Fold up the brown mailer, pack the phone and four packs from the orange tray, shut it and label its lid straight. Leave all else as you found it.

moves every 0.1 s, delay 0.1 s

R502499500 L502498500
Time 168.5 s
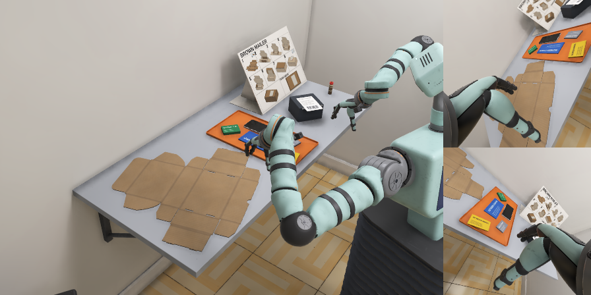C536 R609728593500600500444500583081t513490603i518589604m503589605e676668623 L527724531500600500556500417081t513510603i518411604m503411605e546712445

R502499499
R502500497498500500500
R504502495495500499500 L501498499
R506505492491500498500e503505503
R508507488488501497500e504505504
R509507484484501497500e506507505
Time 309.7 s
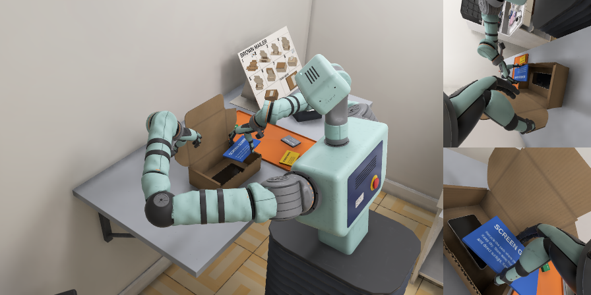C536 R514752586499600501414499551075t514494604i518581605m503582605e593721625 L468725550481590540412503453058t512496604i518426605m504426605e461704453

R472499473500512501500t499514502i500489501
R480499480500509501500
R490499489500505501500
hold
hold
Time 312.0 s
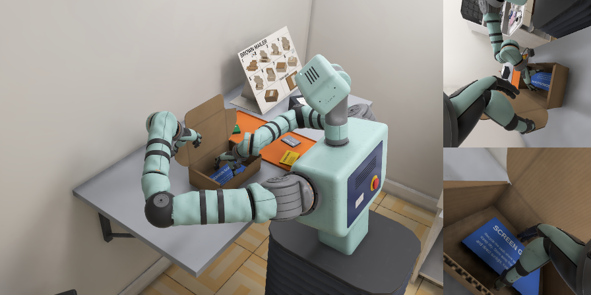C536 R502773576498600502424498565081t512489603i518589604m503589605e574733613 L468725549481589540412503453058t512496604i518426605m504426605e461704453

Rm501501500
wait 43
R502488499
R502476500
R501465500500500499500
R501457502500499499500
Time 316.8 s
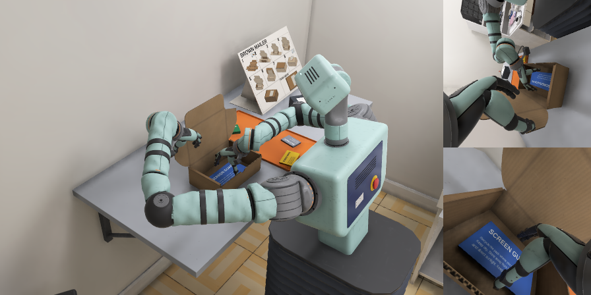C536 R502766576498600502424498565081t513490603i518589604m504590605e573731613 L468725549481589540412503453058t512496604i518426605m504426605e461704453

R502460512500496500500
R503469524500492500500
R504483537500488500500
R504495547500485500500
R504500550500483500500
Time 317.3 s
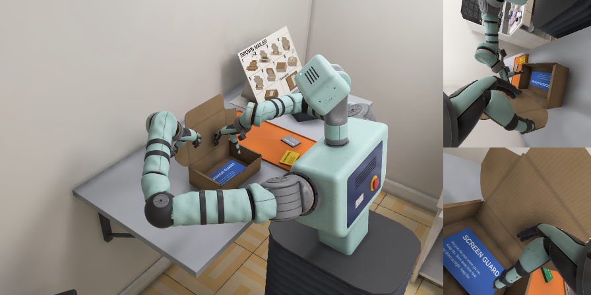C536 R503751591499600501414499550081t513490603i518589604m504589606e584722622 L468725549481589541412503453058t512496604i518426605m504426605e461704453

R504500551500483501500
R505500550500483501500
R505500550500483500500m499501499
R504500550501483500500
R504500550501484500500m499502499
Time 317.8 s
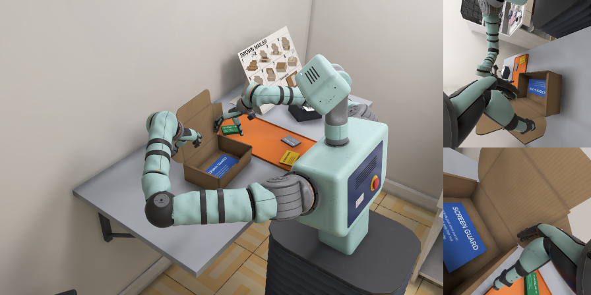C536 R505752616499600500403499523081t513490603i518589604m504589605e599722626 L468725549481589540412503453058t512496604i518426605m504426605e461704453

R504500550500484500500m499502500
R504500549500483501500
R504500547501483501500
R504500544502485500500
R503500536501488500500m501499500
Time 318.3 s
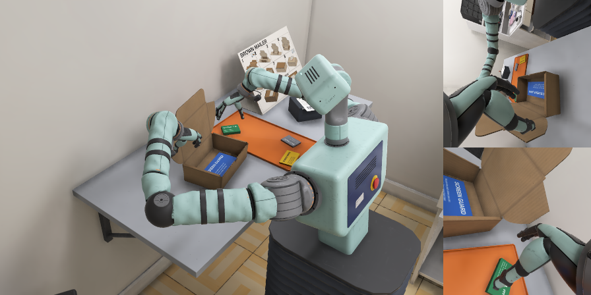C536 R507753644498600499400498491081t513490603i518589604m503591605e600722626 L468725550481589540412503453058t512496604i518426605m504426605e461704453

R502499526501491500500
R502498513501495500500
hold
hold
hold
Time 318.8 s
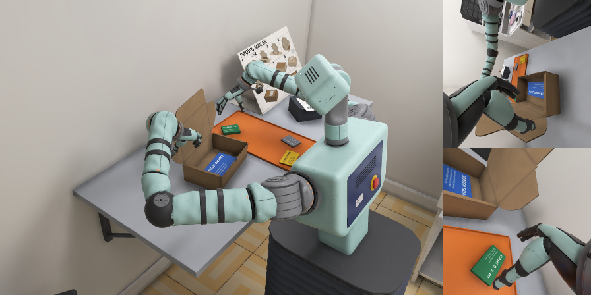C536 R508753654498600499402498480081t513490603i518589604m504590605e594720625 L468725550481589540412503453058t512496604i518426605m504426605e461704453

R501499499501500500500
hold
hold
hold
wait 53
R500508498
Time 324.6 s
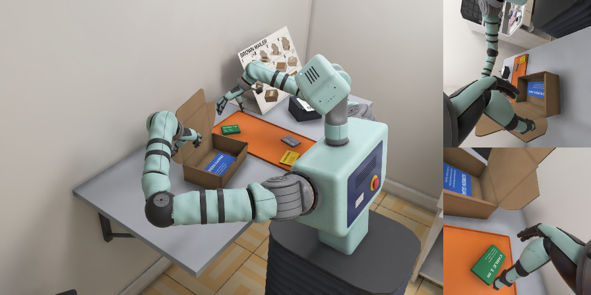C536 R508753654498600500402498480081t513490603i518589604m504590605e594720626 L468725550481589540412503453058t512496604i518426605m504426605e461704453

R501518498
R501526498
R501530497
R501530497
R501525498
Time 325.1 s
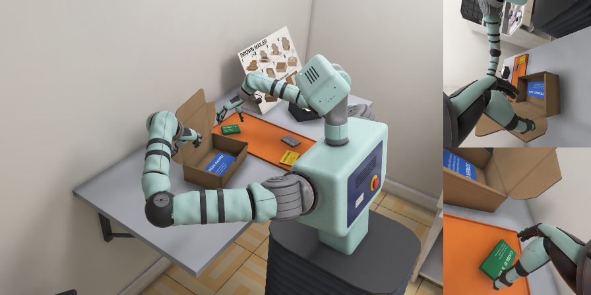C536 R507766653498600500402498480081t513490603i518589604m504590605e594726624 L468725550481589540412503453058t512496604i518426605m504426605e461704453

R501519498
R501513499
R501506499
hold
hold
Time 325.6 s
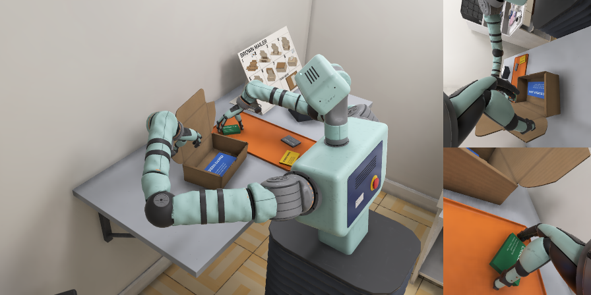C536 R508775653498600500402498480081t513490603i518589604m504590605e593731622 L468725550481589540412503453058t512496604i518426605m504426605e461704453

Rt500507501i500494501m500497500
Rt500513501i500488501m500491500
Rt500515501i500485501m500487500
Ri500491500m500488500
Rt500503500i500498500m499500500
Rt500509501i499495501m500499500
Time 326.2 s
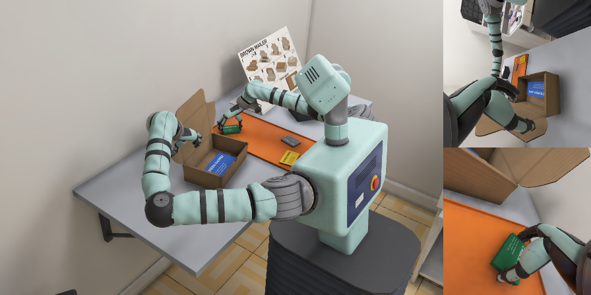C536 R508775653498600500402498480070t513498604i518580605m504581605e593731622 L468725550481589540412503453058t512496604i518426605m504426605e461704453

Rt499514501i499491501m500497500
Rt500517501i499488502m500495501
Ri500488501m500495500
Rm500494500
hold
hold
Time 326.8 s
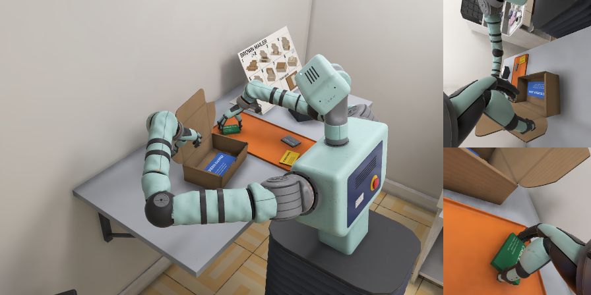C536 R508775653498600500402498480069t513499604i518580605m503581605e593731622 L468725550481589540412503453058t512496604i518426605m504426605e461704453

R501498498
hold
hold
R501488499
R501476499
R501464499
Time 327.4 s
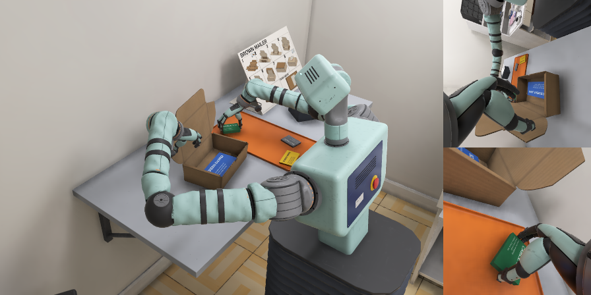C536 R508771652498600500402498480069t513499604i518580605m503581605e594730622 L468725550481589540412503453058t512496604i518426605m504426605e461704453

R502456498
R504455494500503500500
R509461489500506500500
R516476481499511500500
R522492473499516500500
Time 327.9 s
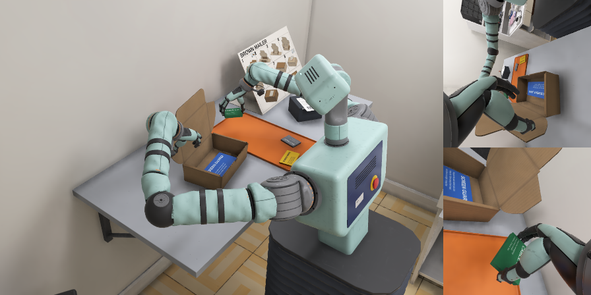C536 R510751649498600501401498487069t513499604i518580605m503581605e599721626 L468725550481589540412503453058t512496604i518426605m504426605e461704453

R521500466499518500500
R515501462499518500500
R504501457499516500500
R493501452499513500500
R484500450500509500500
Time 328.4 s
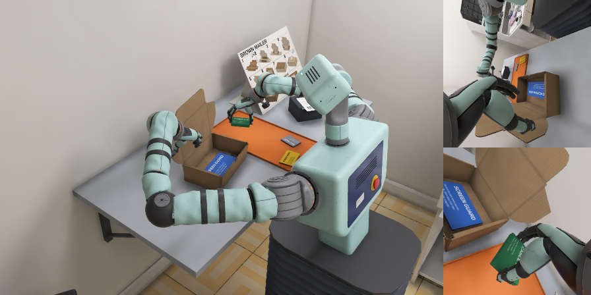C536 R516751629498600501402498519069t513499604i518580605m503581605e614718628 L468725550481589540412503453058t512496604i518426605m504426605e461704453

R478500451500507500500e465511496
R475500452499506500500
R474500452499506500500
R473499452499506500500
R473499453500505500500
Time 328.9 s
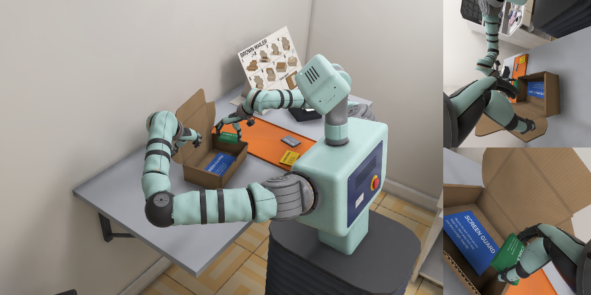C536 R503752602498600501405498533069t513499604i518580605m503581605e595722625 L468725550481590540412503453058t512496604i518426605m504426605e461704453

R474499455500505500500
R476499457500505500500
R481499464500504501500
R486499474500503501500
R493499486
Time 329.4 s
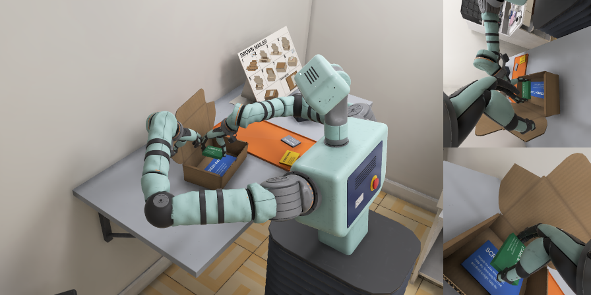C536 R489752580499600501409498541069t513499604i518580605m503581605e571723616 L467725549481589540412503453058t512496604i518426605m504426605e461704453

hold
hold
hold
hold
hold
hold
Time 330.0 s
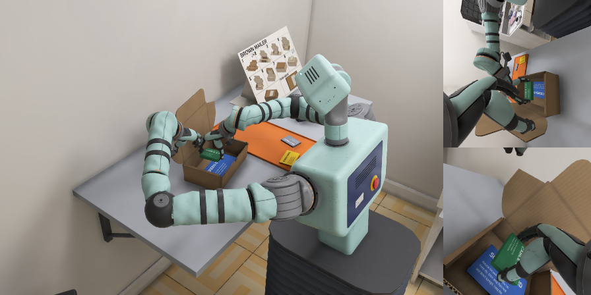C536 R488752578498600501409498542069t513499604i518580605m503581605e568723613 L468725549481589540412503453058t512496604i518426605m504426605e461704453

R502498501
hold
hold
R501499500500501500500
hold
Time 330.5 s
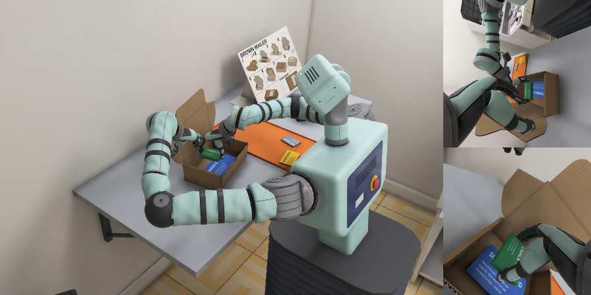C536 R488752578498600501409498542069t513499604i518580605m503581605e568723614 L468725549481589540412503453058t512496604i518426605m504426605e461704453

R501504500
R502515500500501500500
R502526500500502500500
R502532500500502500500
R502530499
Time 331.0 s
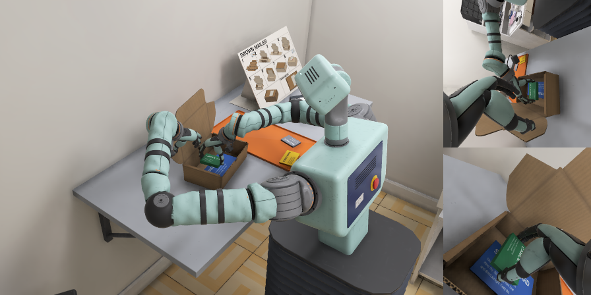C536 R488761578499600501410498544069t513499604i518580605m503581605e569727613 L468725549481589540412503453058t512496604i518426605m504426605e461704453

R502523500500501501500
R501514500t502517501i499489501m500495500
hold
R502500500t501508501i499494501m500498500
R502499500t499500500i501500500m501500500
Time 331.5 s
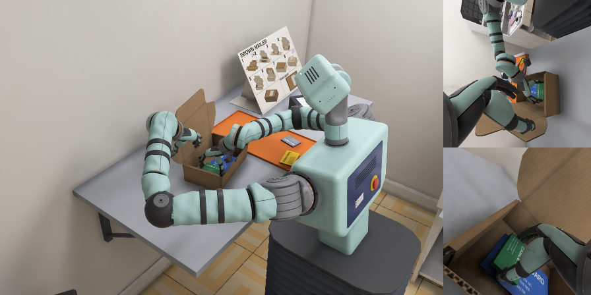C536 R488771578498600501411498545069t514499604i518581605m503581605e571733611 L468725549481589540412503453058t512496604i518426605m504426605e461704453

Rt499499500i501501500m500501500
Rt499499500i500501500m500502500
Rt500499500i500502500m500502500
Rt500498500i500502500m500503500
Rt500493499i500507499m500506500
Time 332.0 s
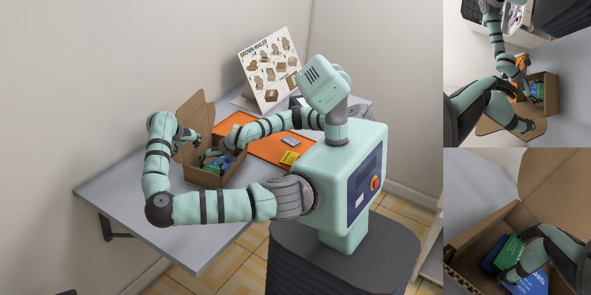C536 R488771578498600501411498545075t513496604i518583605m504584605e571734611 L468725549481589540412503453058t512496604i518426605m504426605e461704453

hold
Rt500496499
hold
Ri500499500
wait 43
R502488502
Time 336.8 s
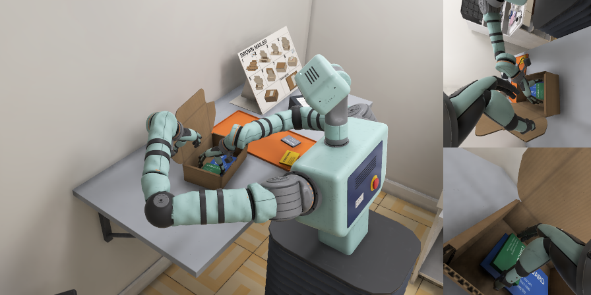C536 R488771578498600501411498545081t513489603i518589604m503589605e571733611 L468725549481589540412503453058t512496604i518426605m504426605e461704453

R505480507
R513485521
R521494535
R525499544
R526500545
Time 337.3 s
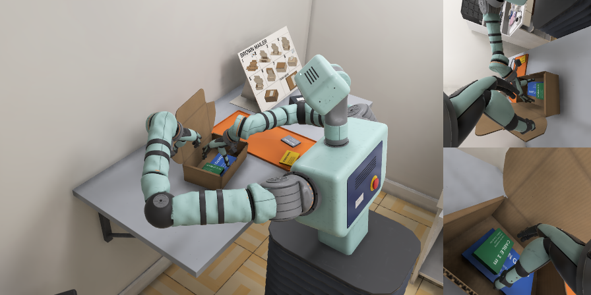C536 R493766587498600501411498545081t513489603i518589604m503589605e578730617 L467725549481589541412503453058t512496604i518426605m504426605e461704453

R524499534
R521499521
R518500505500501499500
R515499492500502499500
R515499484500504500500
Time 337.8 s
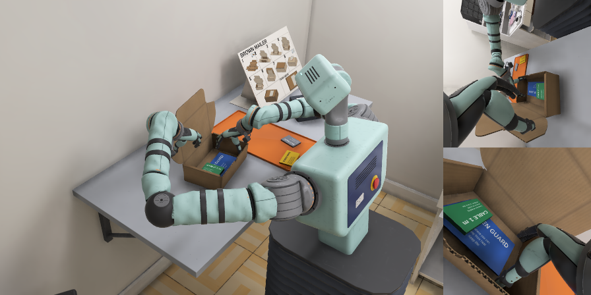C536 R505766602498600501411498546081t513490603i518589604m503589605e595728623 L468725549481589540412503453058t512496604i518426605m504426605e461704453

R516499479500506500500
R516499477500507500500
R515498477500506500500
R514498479500506499500
R511497482500505499500t500498499
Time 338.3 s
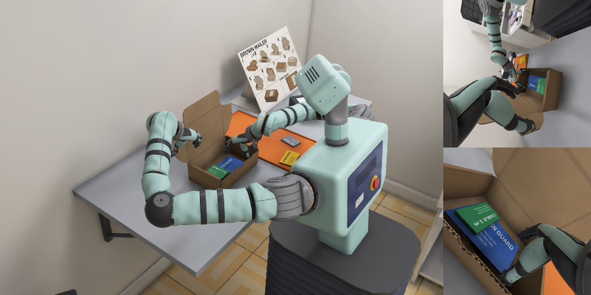C536 R513766591498600501416497555081t513491603i518589604m503589605e595730623 L468725549481589540412503453058t512496604i518426605m504426605e461704453

R502487491
R495475500
R500466507500501500500
R510463512
R522474521500502500500
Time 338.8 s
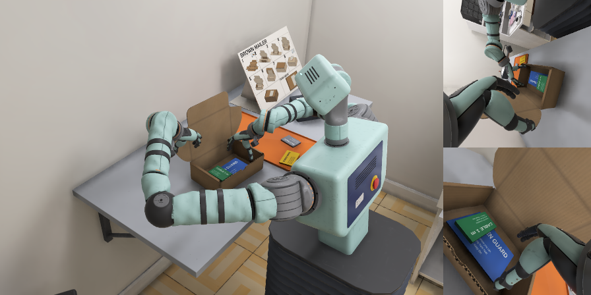C536 R515757588498600501419498559081t512489603i518589604m503589605e591725623 L467725549481589540412503453058t512496604i518426605m504426605e461704453

R531489529500504499500t500501501
R536498534500504499500
R536501534500504500500
R536502533500504500500
R537503532500504499500
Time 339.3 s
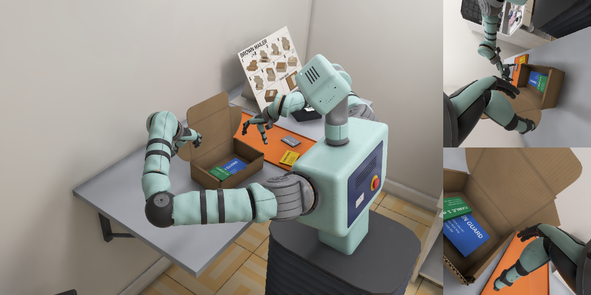C536 R531751604498600501423498564081t512489603i518589604m503589605e613716628 L468725550481589540412503453058t512496604i518426605m504426605e461704453

R538506531500505500500
R538508530500505500500
R538510528501505499500
R538512527501505499500
R537513525500504500500
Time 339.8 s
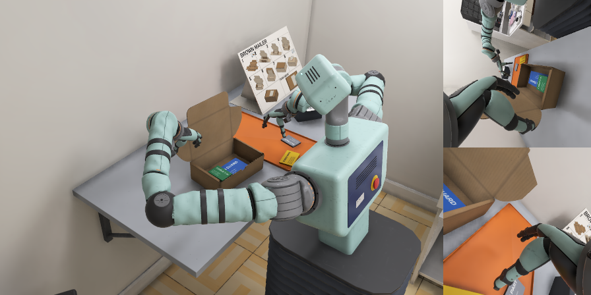C536 R552755621499600501429498570081t512490603i518589604m503589605e641702623 L468725550481589540412503453058t512496604i518426605m504426605e461704453

R535512522500504500500
R529510517500504500500
R521507512500503500500
R512503507
hold
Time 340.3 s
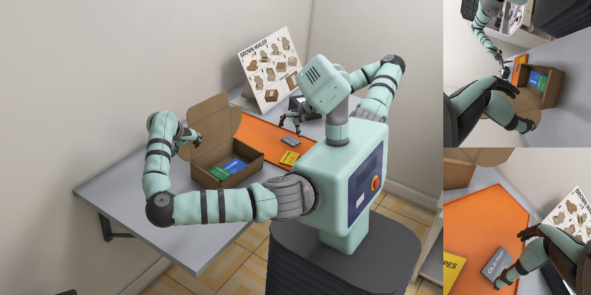C536 R569762632499600502433498575081t512490603i518589604m503589605e650682614 L468725550481589540412503453058t512496604i518426605m504426605e461704453

hold
hold
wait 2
R500499498
hold
hold
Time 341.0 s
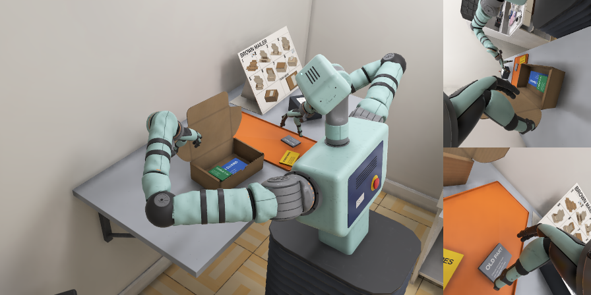C536 R569762633499600502434498575081t512490603i518589604m503589605e650682614 L468725550481589540412503453058t512496604i518426605m504426605e460704453

hold
R502507498
R502516498
R502521498
R502522499
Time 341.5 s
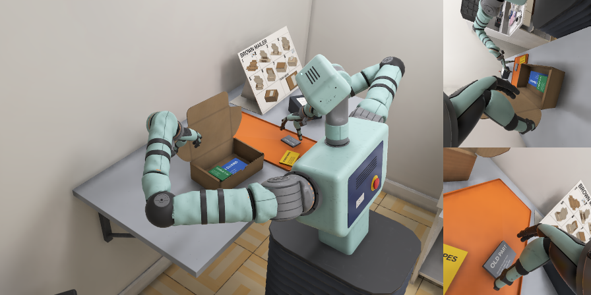C536 R570769632499600501434498575081t512490603i518589604m503589605e651688616 L468725550481589540412503453058t512496604i518426605m504426605e461704453

R501517499
R501511498
R501505499
hold
hold
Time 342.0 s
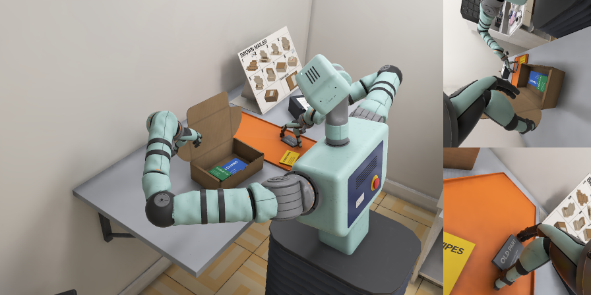C536 R570775632499600502434498575081t512490603i518589604m503589605e651694617 L468725550481589540412503453058t512496604i518426605m504426605e461704453

Rt500502501i500493501m500497500
Rt500508501i500487501m500491500
Rt500511501i500485501m500487500
Rt500513500i500486500m500488500
Rt500507500i500499500m500488500
Rt500504501i499497500m500501500
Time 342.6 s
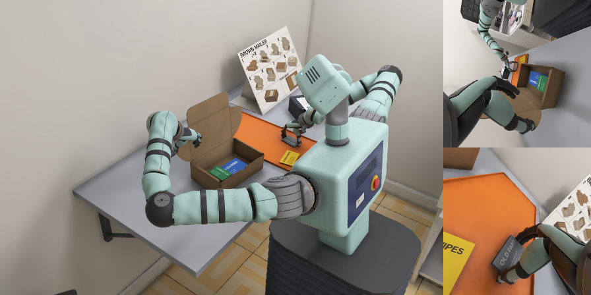C536 R570775632499600502434498575066t512498604i518576605m504577605e651694617 L468725550481589540412503453058t512496604i518426605m504426605e461704453

Rt500508501i499492500m500499500
Rt500515501i499489500m500498500
Rt501516501i500489500m500497500
R501498499t501517501i500488500m500495500
R500490499
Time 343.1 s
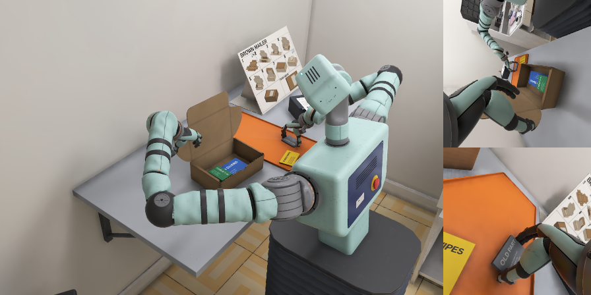C536 R570775632499600502434498575065t512498604i518576605m503577605e651694617 L468725550481589540412503453058t512496604i518426605m504426605e461704453

R499479499
R496468496
R491462491
R479467484
R467474477500499500500
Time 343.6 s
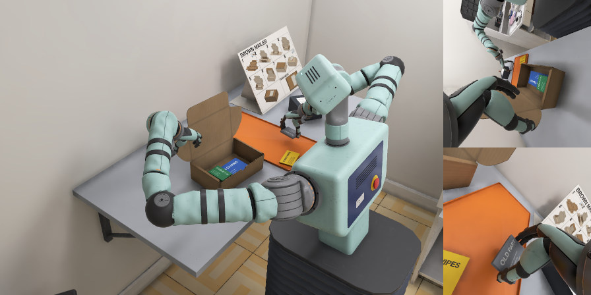C536 R566761630499600502434498575065t512498604i518575605m503576605e650685615 L468725549481589540412503453058t512496604i518426605m504426605e461704453

R462481473500498500500
R461485471500498500500
R460488469500498500500
R460491468500498500500
R461494467
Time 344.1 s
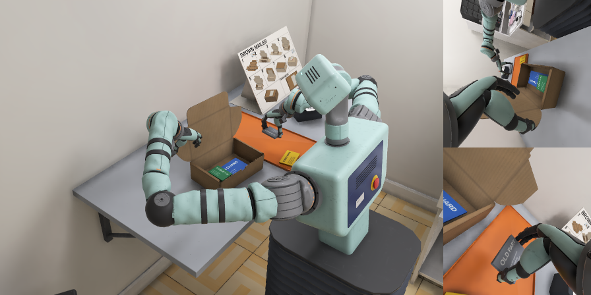C536 R545753615499600501432499573065t512498604i518575605m503576605e634709625 L468725550481590540412502453058t512496604i518426605m504426605e460704454

R461495467501499501500
R461497467
R463499467500499500500
R464500467500498500500
R466500469
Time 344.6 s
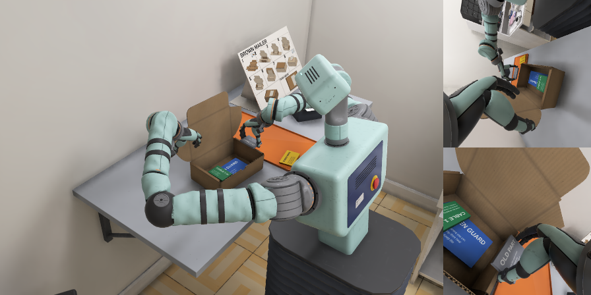C536 R523752597499600502430498572065t512498604i518575605m503576605e600719627 L468725550481589540412502453058t512496604i518426605m504426605e461704453

R473500474
R481499481
R491498490
hold
hold
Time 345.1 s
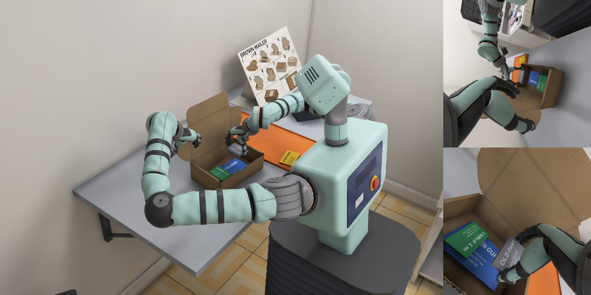C536 R511752587499600502430498571065t512498604i518575605m503576605e581720621 L467725549481589540412503453058t512496604i518426605m504426605e461704453

hold
hold
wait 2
R501499501
hold
hold
